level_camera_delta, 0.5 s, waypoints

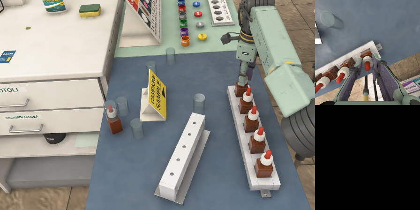R 228 619 711, -1 100 0, 48 0 88, 25. Base. Camera 715, -6 71 70, 100 8 0

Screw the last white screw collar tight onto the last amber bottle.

R500501500500544499492 B500500500
